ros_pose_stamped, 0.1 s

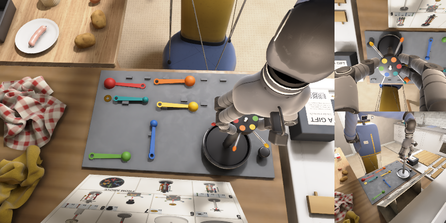R 851 156 1095, 0 0 -100, 10 -100 0, 45, tips 0 -36 176, 15 28 178, -15 35 178. Base. Camera 1040 48 1555, -37 -12 -92, -21 98 -5
pose: {position: {x: 0.8508, y: 0.1558, z: 1.0952}, orientation: {x: 0.999, y: 0.049, z: 0.000, w: 0.002}}
gripper: {position: 0.0446}
thumb: {thumb_x: 0.0000, thumb_y: -0.0356, thumb_z: 0.1762}
index: {index_x: 0.0152, index_y: 0.0280, index_z: 0.1780}
middle: {middle_x: -0.0152, middle_y: 0.0351, middle_z: 0.1781}
base: {forward: 0.0000, left: 0.0000, turn_left: 0.000}

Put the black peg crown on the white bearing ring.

pose: {position: {x: 0.8511, y: 0.1559, z: 1.0900}, orientation: {x: 0.999, y: 0.049, z: 0.000, w: 0.002}}
gripper: {position: 0.0299}
thumb: {thumb_x: 0.0000, thumb_y: -0.0240, thumb_z: 0.1734}
index: {index_x: 0.0152, index_y: 0.0196, index_z: 0.1760}
middle: {middle_x: -0.0152, middle_y: 0.0245, middle_z: 0.1761}
base: {forward: 0.0000, left: -0.0001, turn_left: 0.000}
